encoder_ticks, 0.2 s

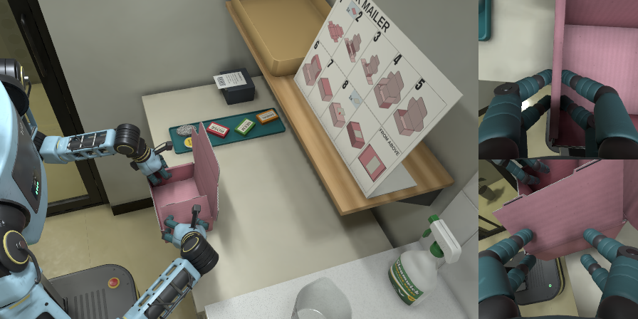R joints 18 37 -34 101 83 -71 48, 421 -69 901, -3 75 -66, 93 -21 -29, 58, tips 19 -37 131, 19 37 131, -19 38 131, -19 -37 131. L joints -11 7 -19 122 -6 -89 114, 406 158 850, 38 2 -93, 7 -100 0, 3, tips 18 8 130, 19 -11 131, -19 -13 130, -19 7 130. Torso joints 764. Base. Camera 341 -637 1906, 24 58 -78, 95 -31 6
2258,2469,1658,3197,2998,1245,2594,58,19,-37,131,19,37,131,-19,38,131,-19,-37,131,1928,2125,1828,3436,1979,1030,3340,3,18,8,130,19,-11,131,-19,-13,130,-19,7,130,764,0,0,2048

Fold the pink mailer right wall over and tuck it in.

2244,2454,1655,3192,3023,1249,2536,76,18,-49,131,19,46,131,-19,47,131,-19,-46,131,1927,2125,1828,3429,1980,1037,3341,0,18,-14,117,19,26,105,-19,17,112,-19,-20,114,763,0,0,2048
